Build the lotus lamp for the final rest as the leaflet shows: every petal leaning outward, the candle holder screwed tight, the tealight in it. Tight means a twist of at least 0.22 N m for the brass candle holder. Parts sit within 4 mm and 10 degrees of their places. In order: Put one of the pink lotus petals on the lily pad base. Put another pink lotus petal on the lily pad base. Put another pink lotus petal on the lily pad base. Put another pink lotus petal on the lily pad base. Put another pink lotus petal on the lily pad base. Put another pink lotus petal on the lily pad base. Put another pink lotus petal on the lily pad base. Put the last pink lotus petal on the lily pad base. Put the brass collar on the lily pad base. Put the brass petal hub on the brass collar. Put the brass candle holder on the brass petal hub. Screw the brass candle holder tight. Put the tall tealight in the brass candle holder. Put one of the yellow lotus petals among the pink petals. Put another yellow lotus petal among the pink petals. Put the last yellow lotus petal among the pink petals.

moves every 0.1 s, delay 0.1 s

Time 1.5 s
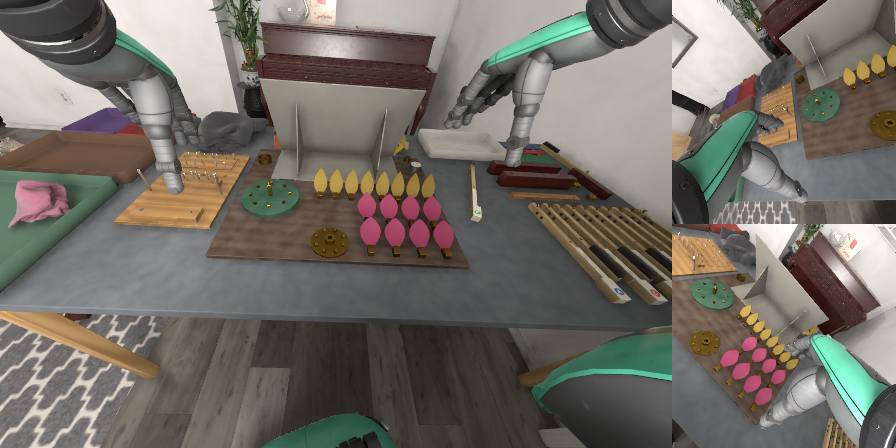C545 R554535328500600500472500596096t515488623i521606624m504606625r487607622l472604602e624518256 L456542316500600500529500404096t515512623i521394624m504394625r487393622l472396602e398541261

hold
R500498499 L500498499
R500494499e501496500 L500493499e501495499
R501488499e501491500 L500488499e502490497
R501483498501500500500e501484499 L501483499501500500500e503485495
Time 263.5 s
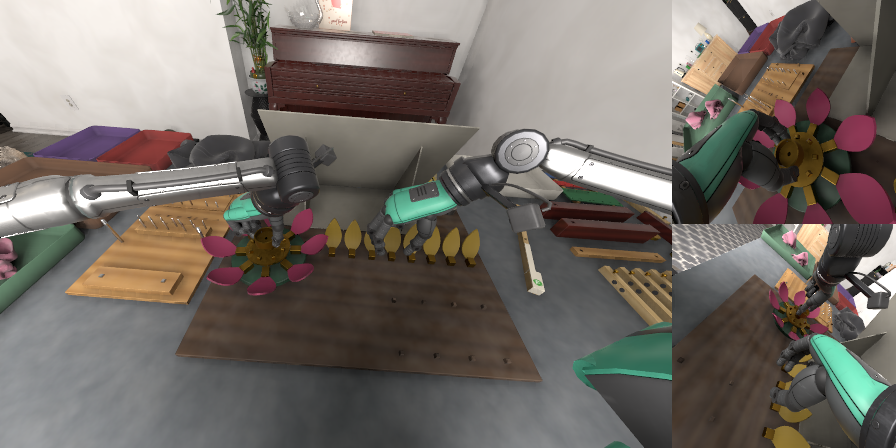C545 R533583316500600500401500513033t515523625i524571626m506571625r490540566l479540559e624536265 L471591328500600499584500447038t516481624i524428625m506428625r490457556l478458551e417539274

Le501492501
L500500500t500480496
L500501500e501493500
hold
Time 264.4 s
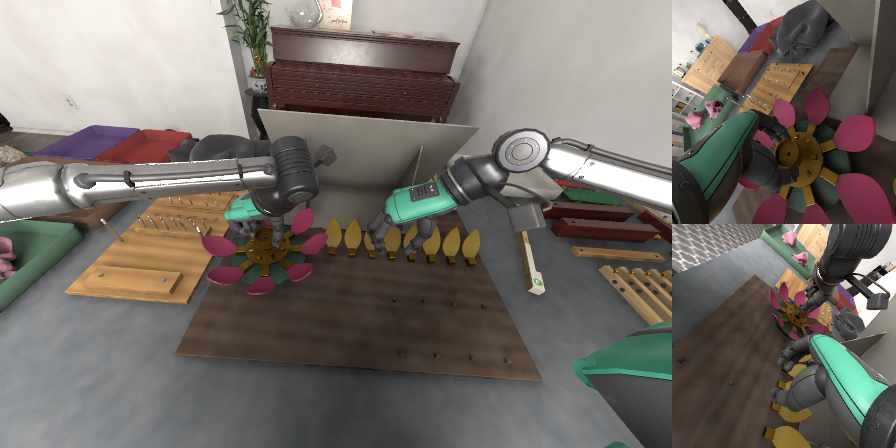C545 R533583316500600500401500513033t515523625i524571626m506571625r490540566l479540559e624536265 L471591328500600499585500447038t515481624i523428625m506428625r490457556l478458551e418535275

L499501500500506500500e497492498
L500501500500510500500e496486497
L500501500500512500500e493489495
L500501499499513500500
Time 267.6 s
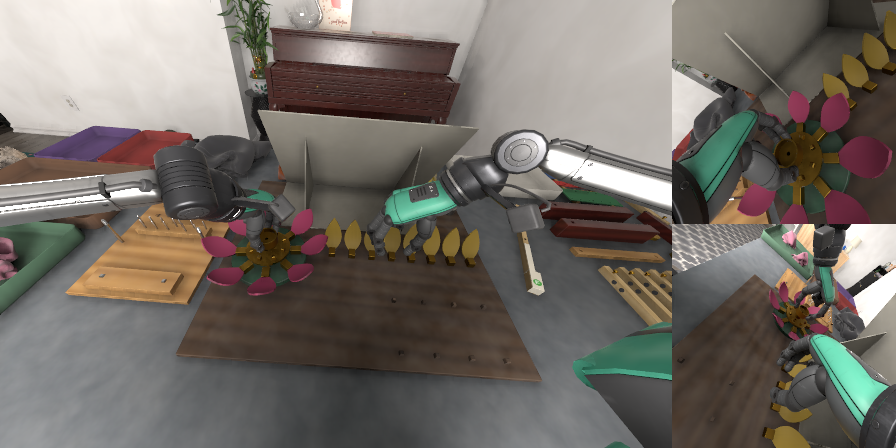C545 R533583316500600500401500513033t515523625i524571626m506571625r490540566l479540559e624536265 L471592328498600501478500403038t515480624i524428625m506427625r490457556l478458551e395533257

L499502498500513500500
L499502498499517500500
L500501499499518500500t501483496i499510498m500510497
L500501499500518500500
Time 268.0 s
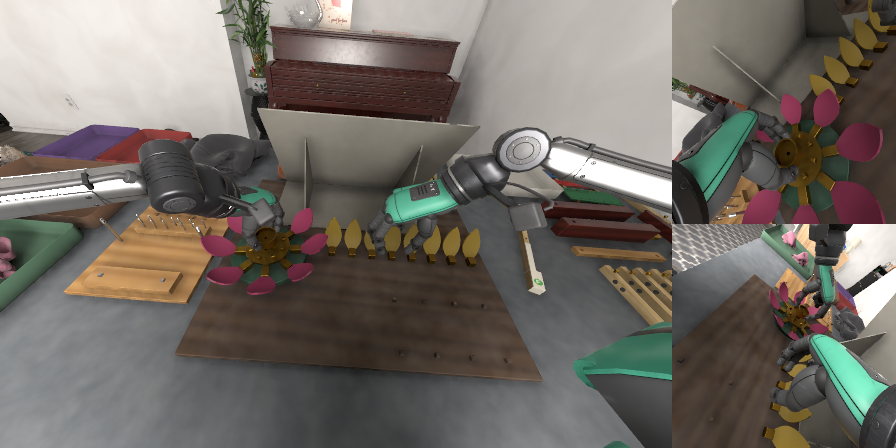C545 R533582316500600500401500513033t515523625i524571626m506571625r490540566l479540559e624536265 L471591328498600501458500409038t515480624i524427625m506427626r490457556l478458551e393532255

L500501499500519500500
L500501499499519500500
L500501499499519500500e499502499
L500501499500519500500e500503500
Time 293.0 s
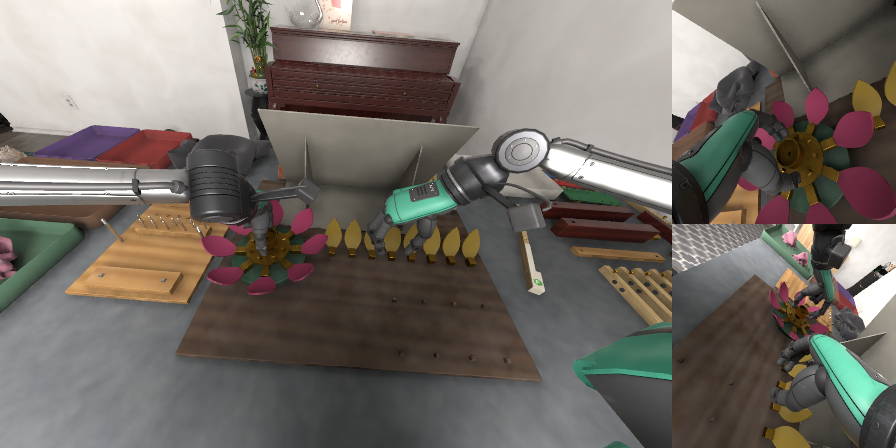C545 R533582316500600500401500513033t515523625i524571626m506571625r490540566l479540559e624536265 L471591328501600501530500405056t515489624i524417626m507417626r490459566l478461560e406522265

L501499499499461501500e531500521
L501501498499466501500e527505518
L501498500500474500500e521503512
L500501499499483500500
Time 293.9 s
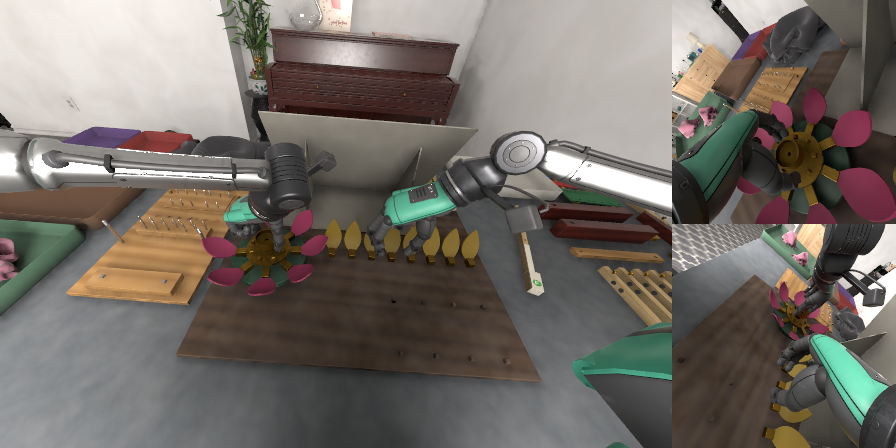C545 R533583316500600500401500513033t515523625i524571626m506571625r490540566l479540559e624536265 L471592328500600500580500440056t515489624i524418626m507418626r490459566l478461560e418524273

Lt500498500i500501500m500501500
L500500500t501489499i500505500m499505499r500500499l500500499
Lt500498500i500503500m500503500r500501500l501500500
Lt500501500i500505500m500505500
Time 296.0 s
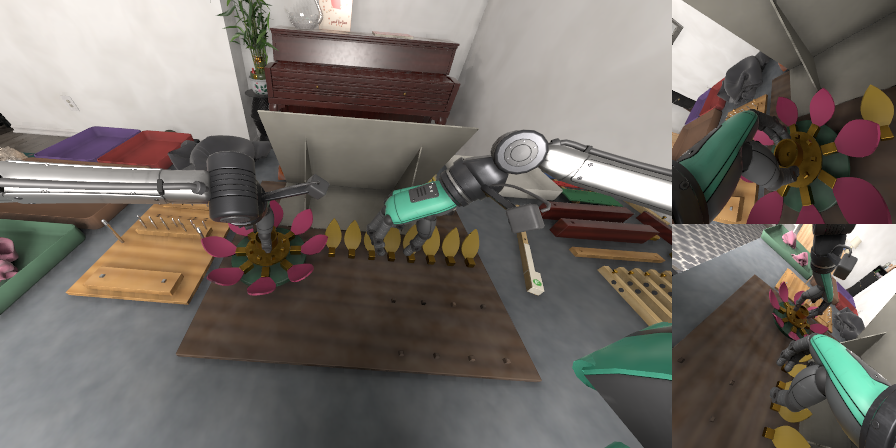C545 R533583316500600500401500513033t515523625i524571626m506571625r490540566l479540559e624536265 L471592328499600500520500402038t516481624i524428625m506427625r490458556l478459551e402523262

L498501500501529499500t499481496i499508499e483503484
L498501500500528499500
L498500500500528500500t499480496i499509499m500508498
L499501500500528500500i499509498
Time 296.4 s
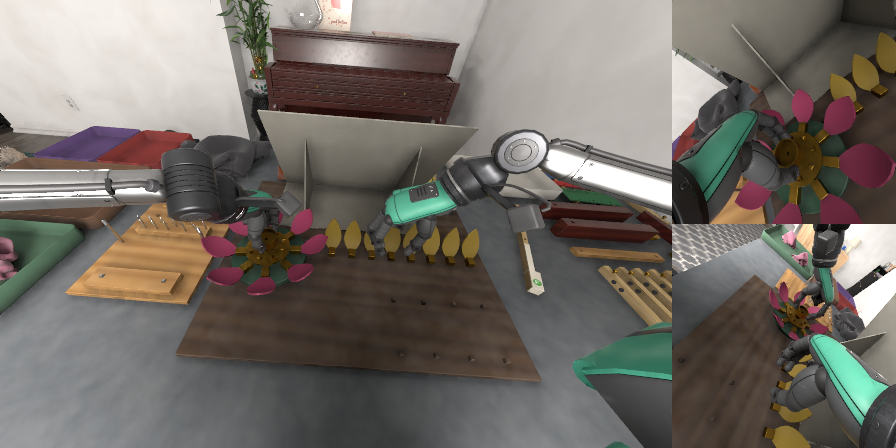C545 R533583316500600501401500513033t515523625i524571626m506571625r490540566l479540559e624536265 L471592328500600500483500401038t516480624i524427625m506427625r490457556l478459551e396524258

L499501500500528500500t498482496
L499501501500528500500t498483496i499508498m500508498
L499501501500528499500t498485497m501507498
L499500500500528499500
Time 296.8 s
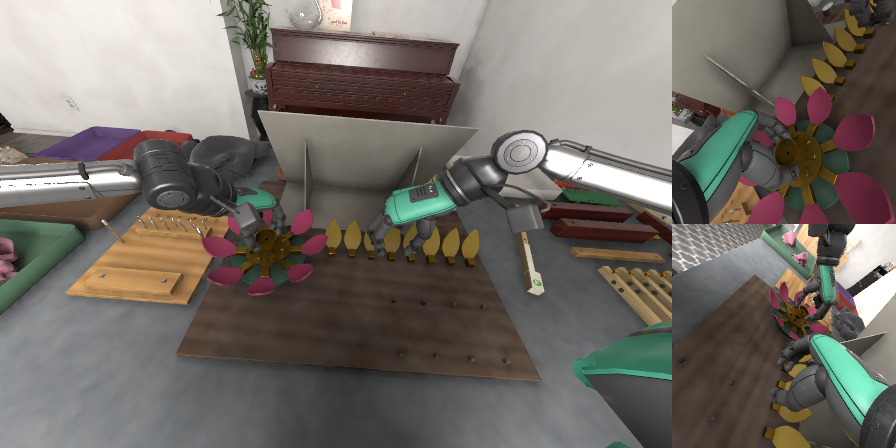C545 R533583316500600500401500513033t515523625i524571626m506571625r490540566l479540559e624536265 L471592328499600500440500420038t516480624i524427625m506427625r490457556l478459551e393527255

L499501500500528500500m500507498
L499501500500529500500e502514506
L499501500500529499500e505514508
L499501501500528499500
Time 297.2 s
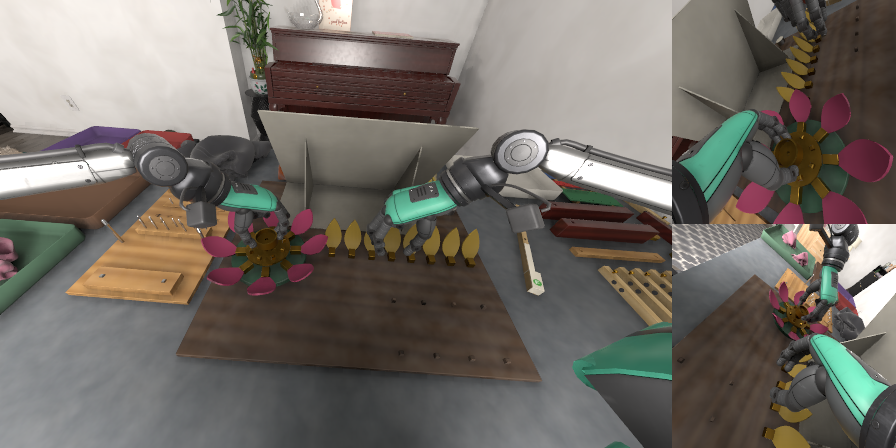C545 R533582316500600500401500513033t515523625i524571626m506571625r490540566l479540559e624536265 L471591328500600501413500451038t515480624i524427625m506426625r490457556l478459551e394533256

L499501501500528500500t500484497m500508498
L499501501500528500500
L499501501500528500500
L499501501500528500500
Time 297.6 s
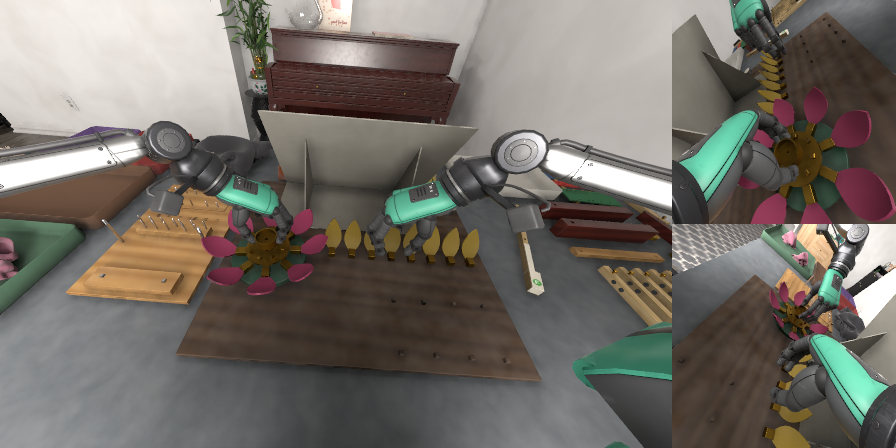C545 R533583316500600500401500513033t515523625i524571626m506571625r490540566l479540559e624536265 L471592328500600501401500486038t515480624i524427625m506426625r490457556l478459551e397538261

L499501501500529500500e520504518
L499501501500529500500e522501518
L499501501500528501500
L499501500500527501500
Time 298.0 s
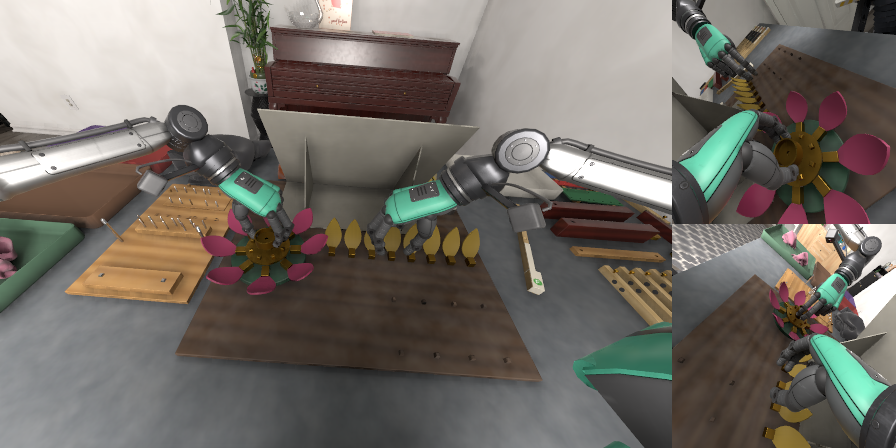C545 R533583316500600500401500513033t515523625i524571626m506571625r490540566l479540559e624536265 L471592328501600501405501533038t515479624i524427625m506426625r490457556l478459551e408540269

L499501500500522500500
L500501500500516500500
L500501500500509501500
hold
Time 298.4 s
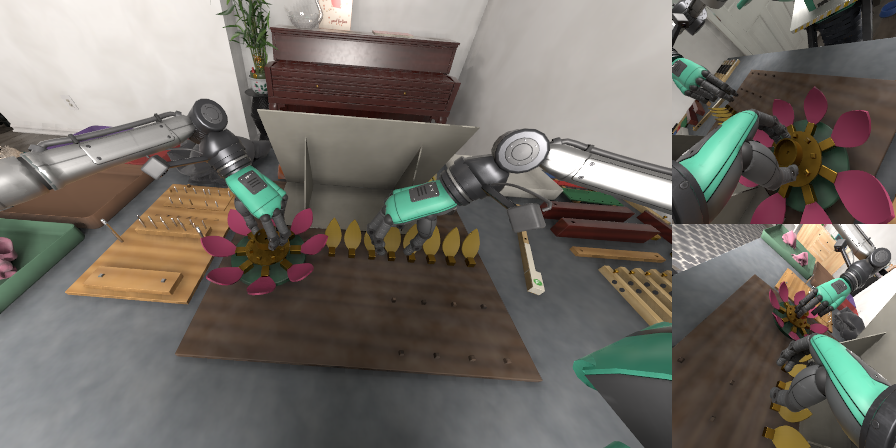C545 R533583316500600500401500513033t515523625i524571626m506571625r490540566l479540559e624536265 L471592328501600501418500557038t515479624i524427625m506426625r490457556l478459551e413541272

hold
Lt500488498i499507499m500507498
Lt500496500i500502500m500502500
Lt500501500i500499500m500499500
Lt500501500i500499500m500499500
Lt500502500i500498500m500498500
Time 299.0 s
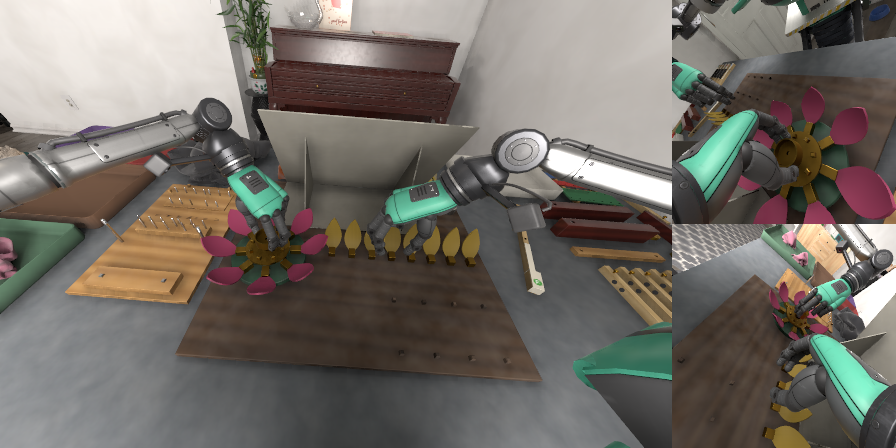C545 R533583316500600500401500513033t515523625i524571626m506571625r490540566l479540559e624536265 L471592328500600501419500559041t515481625i524425625m506424625r490457556l478459551e414541273

Lt500502500i500498500m500498500
Lt500506500i500494500m500494500r500501501l500501501
Lt500507500i500493500m500493500r500501502l501503503
Li499495500m500496500r500502506l500502505
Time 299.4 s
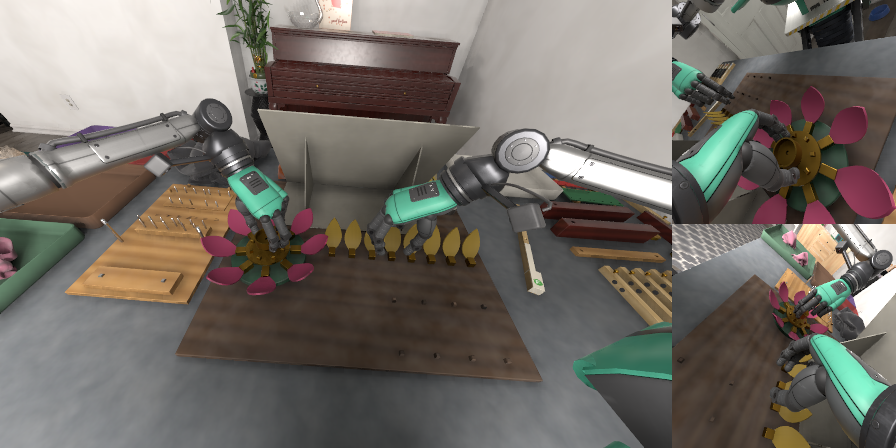C545 R533583316500600500401500513033t515523625i524571626m506571625r490540566l479540559e624536265 L471592328500600500419500559052t515486625i524420625m506419625r490458557l478460552e414541273

Lr500501504
Lr500503504l500500502
L500499500r500502503l500499503
L500498500500499500500r500501503
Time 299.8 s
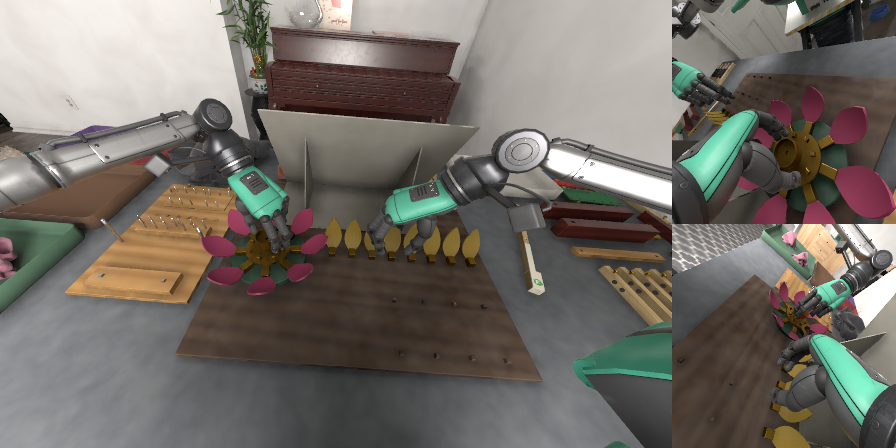C545 R533583316500600500401500513033t515523625i524571626m506571625r490540566l479540559e624536265 L471592328500600500419500559056t515489625i523418625m506417625r490461563l478461556e414541273

L500498500500492500500l500500503
L499498500500484500500r500499502l501501502e485497492
L499499500500474500500r500499502e477496486
L499500500500466499500e472497480
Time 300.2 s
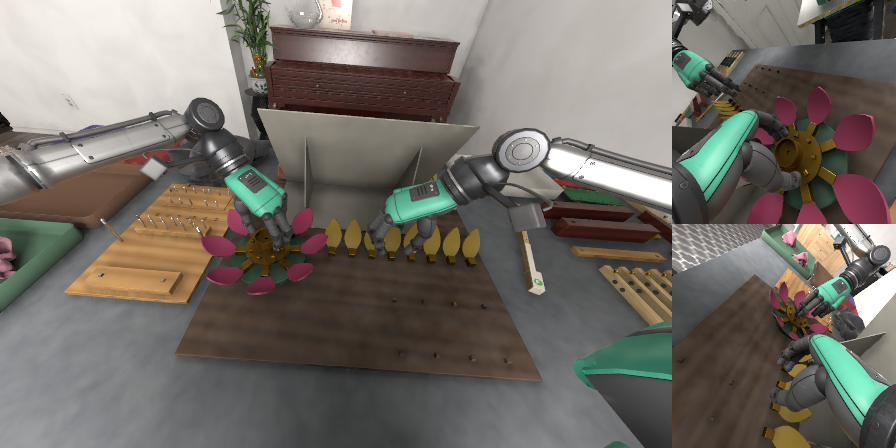C545 R533582316500600500401500513033t515523625i524571626m506571625r490540566l479540559e624536265 L470591328499600500408499539056t515489625i523418625m506417625r490460565l479461559e408539269

L500500499500463499500e471495477
L500500499500462499500e473493477
L500500499500462500500e476490478
L500499500501462500500e481485480
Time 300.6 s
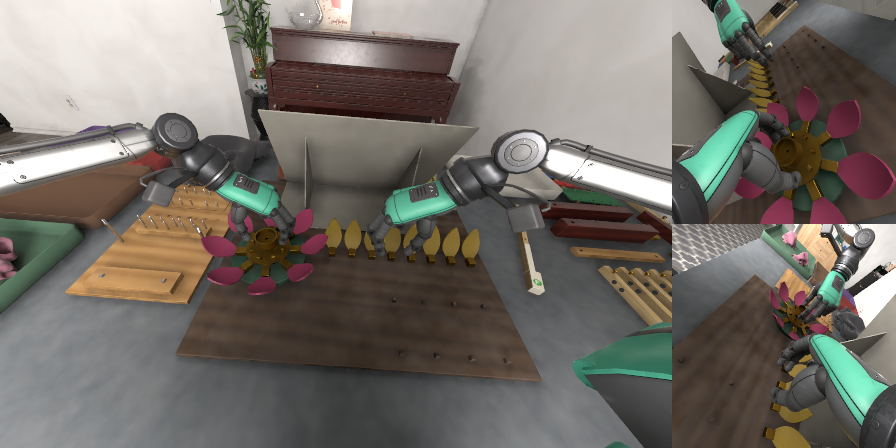C545 R533583316500600500401500513033t515523625i524571626m506571625r490540566l479540559e624536265 L470592328500600500400500490056t515489625i523418625m506417625r490460566l479461560e400538263

L500499500501462499500e486482483
L500498500500462499500e491477487
L500500499500462500500
L501500500500462500500
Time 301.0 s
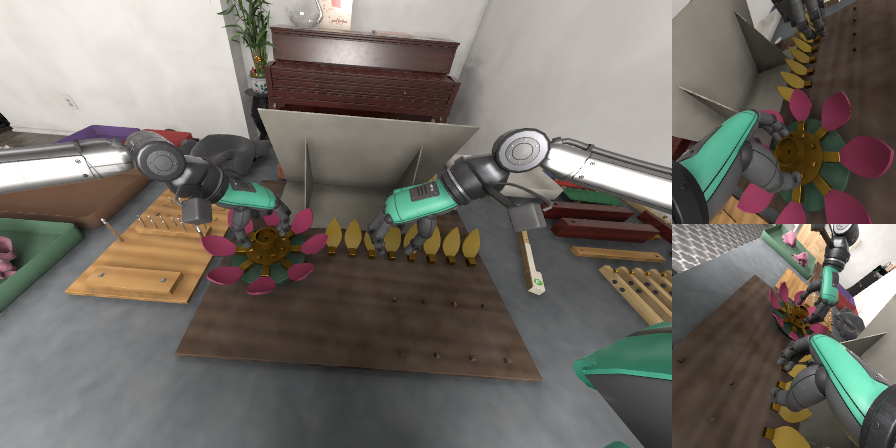C545 R533582316500600500401500513033t515523625i524571626m506571625r490540566l479540559e624536265 L470591328500600500426500433056t515489625i523418625m506417625r490460566l479461560e393527255

L501499500500462500500
L501500500500462500500
L501500500500462500500
L501499501500461500500
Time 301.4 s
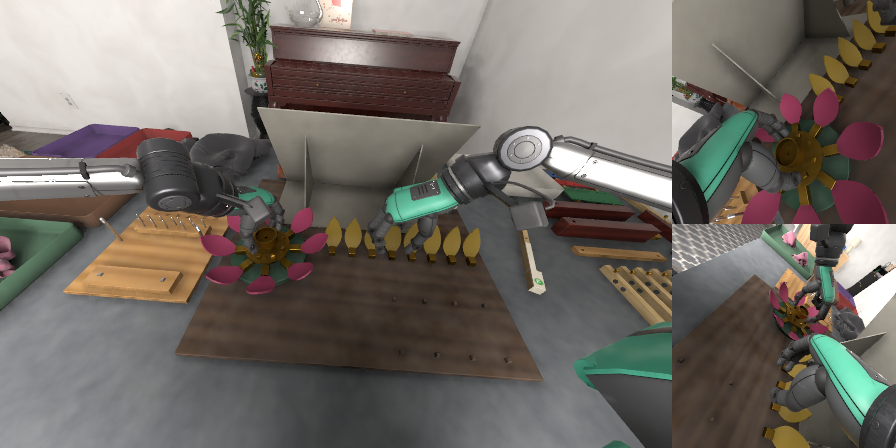C545 R533582316500600500401500513033t515523625i524571626m506571625r490540566l479540559e624536265 L471591328500600500467500406056t515489625i523418625m506417625r490460566l479461560e395521255

L501499501500461500500e520494518
L501500500500462501500e524494520
L500500500500462501500e527495521
L500500499500461501500
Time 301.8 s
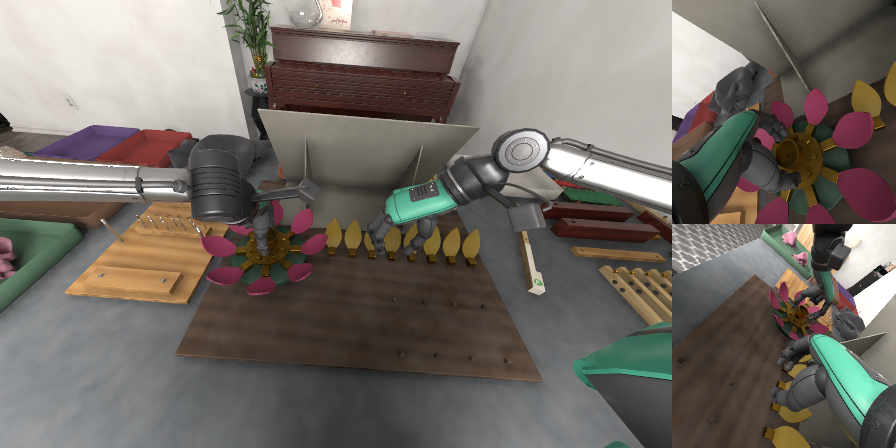C545 R533583316500600500401500513033t515523625i524571626m506571625r490540566l479540559e624536265 L471592329501600501530501405056t515489625i523418625m506417625r490460566l479461560e405519264

L500501499499461501500
L500499500499463501500
L500500499499470500500e524502514
L501500498499478500500
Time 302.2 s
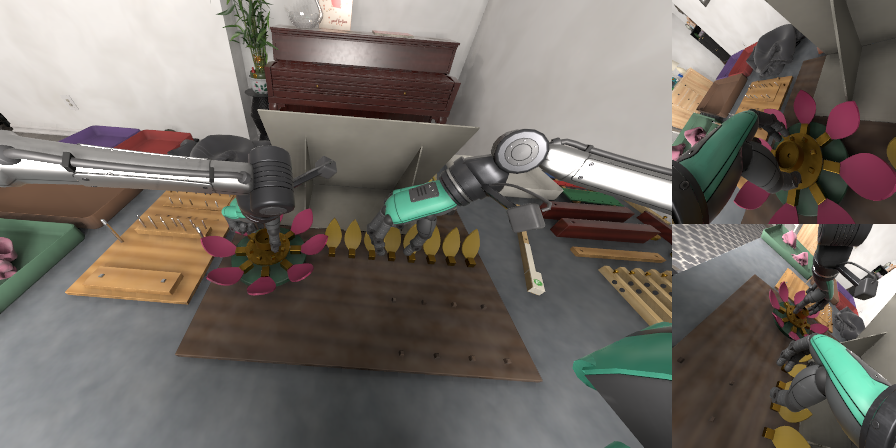C545 R533583316500600500401500513033t515523625i524571626m506571625r490540566l479540559e624536265 L471592328500600501570500429056t515489625i523418625m506417625r490460566l479461560e414520270

L500500498499488501500
L500501499
hold
L500500500500500500500
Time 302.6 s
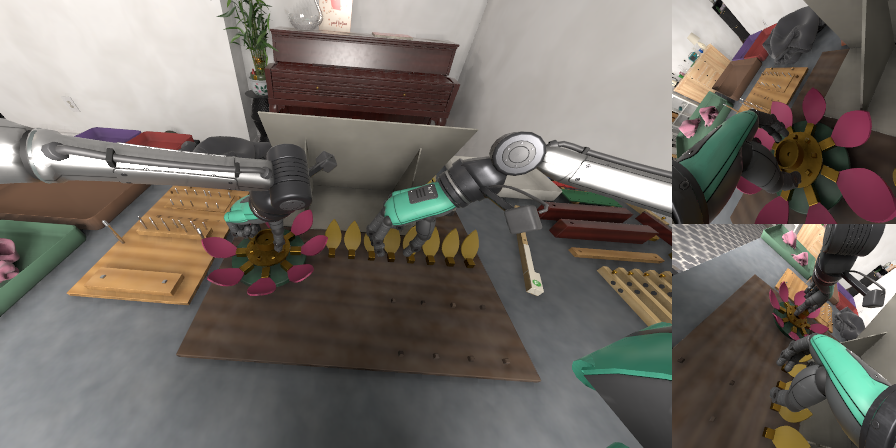C545 R533584316500600500401500513033t515523625i524571626m506571625r490540566l479540559e624536265 L471592328500600500580500440056t515489625i523418625m506417625r490460566l479461560e419521273

hold
Lt500498500i500503500m500503500
Lt500492500i500508500m500509500
L500499500t500499500i500501500m500501500
Lt501490499i500504500m500504499r500500499l500500499
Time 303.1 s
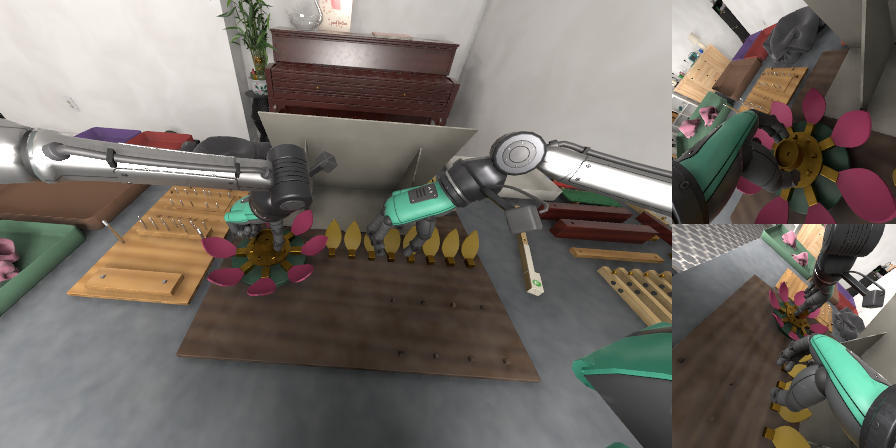C545 R533583316500600500401500513033t515523625i524571626m506571625r490540566l479540559e624536265 L471593328500600500580500441047t515485625i523423625m506423625r490460566l479461560e419521273

Lt500499500m500503500r499500500l500499500
Lt500496500i500505500m500505500
Lt500501500i500505500m500504500r500500501
Lt501486497i500506499m500505498r500500499l500500499
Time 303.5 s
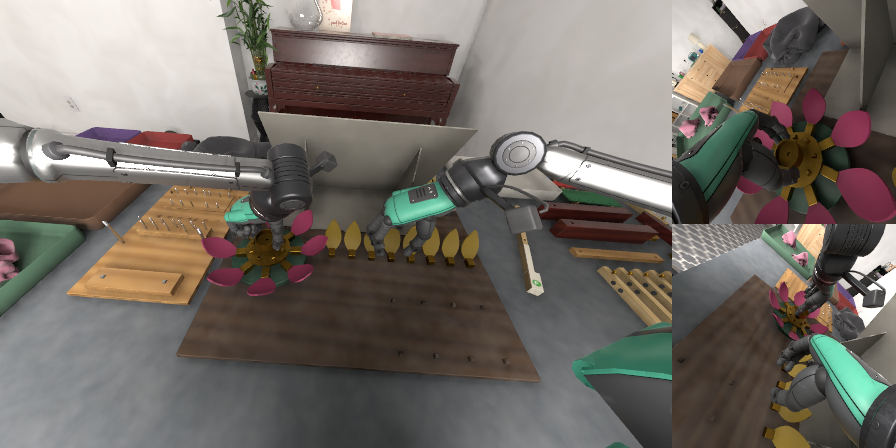C545 R533583316500600500401500513033t515523625i524571626m506571625r490540566l479540559e624536265 L471592328500600500580500440042t515483625i523426625m506426625r490460566l479460560e419521273

Lt502472493i499511497m499510496r500500497l500500497
Lt503464489i498514496m499514495
Lt503468490m499513496r500500497l501499497
L499501500i499515497m500514496r500500497
L499502500500501500500t502471492i499513497m500513496l501499498
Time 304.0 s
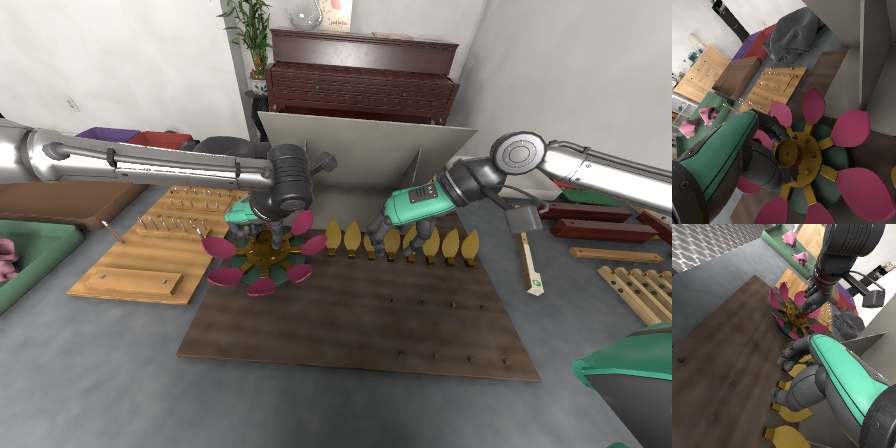C545 R533583316500600500401500513033t515523625i524571626m506571625r490540566l479540559e624536265 L471592328500600500580500440037t515480624i523428625m506427624r490460562l479460556e419521273

L499502500500505500500t501474493i499512498m500512497r500500497l500500498
L499501500500512500500t501478495i499510498m500510498l500500498
L499501500500519500500t500482496i499508498m500508498r500499497l500500498
L499502500500525500500t500485497i499507499m500506499l500499498
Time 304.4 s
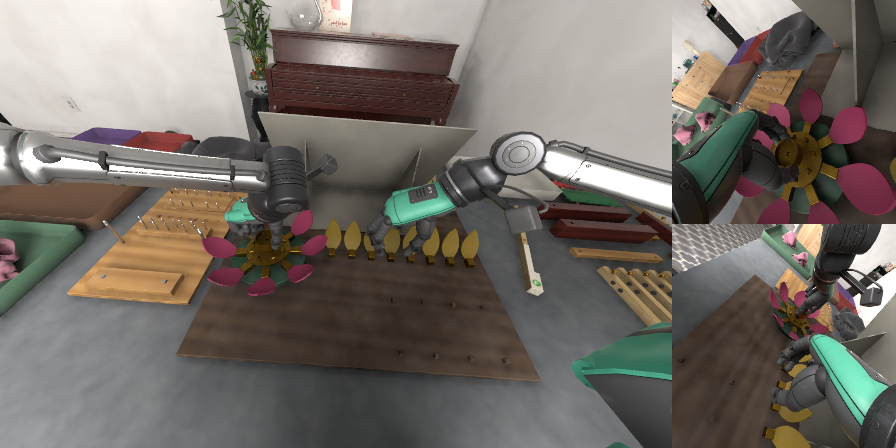C545 R533584316500600500401500513033t515523625i524571626m506571625r490540566l479540559e624536265 L471593329500600500575501434037t515480624i524428625m506427625r490460559l479459554e417521272

L499501500500528500500t500486497i499505499r500499498l500499498e480496487
L499501500500528500500r500499498e478496485
L499501500500528500500t500484497i499507499r500499499e479500485
L499501500500528500500t500481496i499508499m500508498r500498499e479500484
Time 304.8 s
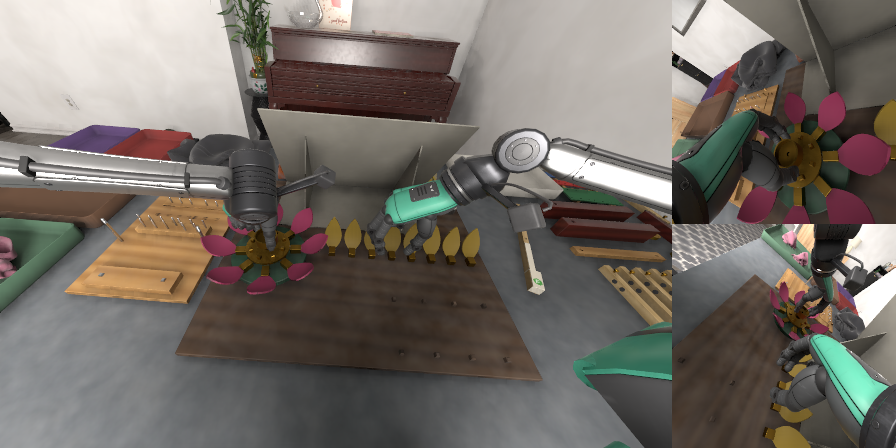C545 R533582316500600500401500513033t515523625i524571626m506571625r490540566l479540559e624536265 L471591328500600501544501410038t516481624i523428625m506427625r490459557l478458551e409518267

L499501500500529500500t500479495i499509498m500509497
L499501500500529500500
L498501500500528500500
L498501500500528499500t500480496m500508498
